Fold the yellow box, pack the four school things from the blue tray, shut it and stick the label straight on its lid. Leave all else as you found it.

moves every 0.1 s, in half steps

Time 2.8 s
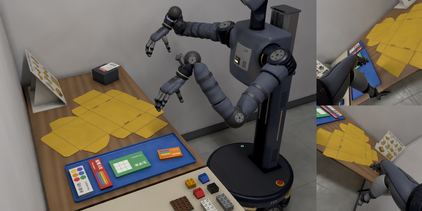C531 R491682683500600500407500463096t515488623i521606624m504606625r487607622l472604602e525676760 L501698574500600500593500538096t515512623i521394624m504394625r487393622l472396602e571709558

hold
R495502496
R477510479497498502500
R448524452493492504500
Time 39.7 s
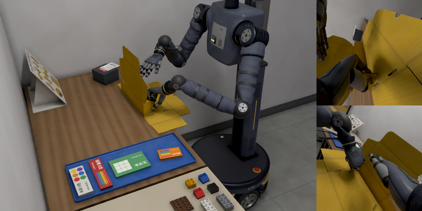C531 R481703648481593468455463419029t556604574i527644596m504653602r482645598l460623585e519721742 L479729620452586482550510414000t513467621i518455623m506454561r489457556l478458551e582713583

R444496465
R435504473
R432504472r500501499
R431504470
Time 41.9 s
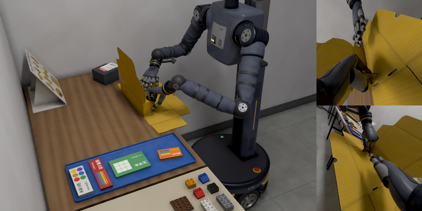C531 R479733670490594467473466410029t556604574i527644596m504653602r482645597l460623585e530714773 L479729620452586482550509414000t513467621i518455623m506454561r489457556l478458551e582713583

hold
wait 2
R496504498
hold
R496504498e503486501 L496532493e506492506
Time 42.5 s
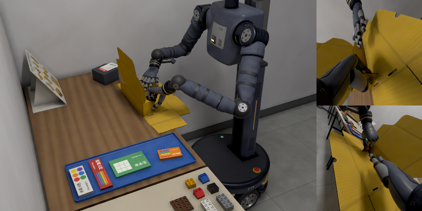C531 R479733670490594467473466410029t556604574i527644596m504653602r482645597l460623585e529714772 L479729620452586482550509414000t513467621i518455623m506454561r489457556l478458551e582713583

Re507476500 Le510482508
Re510472501 Le513478509
Re511470498 Le511476510
Re511468498 Le512472511
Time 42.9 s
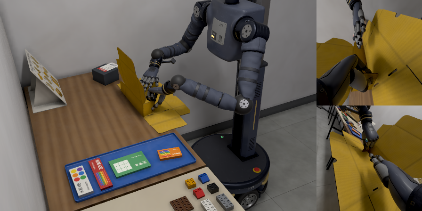C531 R479733670490594467473466410029t556604574i527644596m504653602r482645597l460623585e531708772 L479729620452586482550509414000t513467621i518455623m506454561r489457556l478458551e584708584

Re511466498 Le511470510
Re508468497 Le508472509
Re508470497 L497530495e508474509
Re505474497 Le505478508
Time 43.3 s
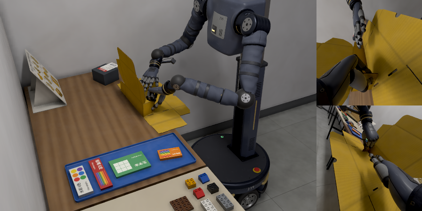C531 R479733669490594467473466410029t556604574i527644596m504653602r482645597l460623585e533700772 L479729620452586482550509414000t513467621i518455623m506454561r489457556l478458551e586700586

Re503480498 Le504484507
R497500499
hold
R494502499
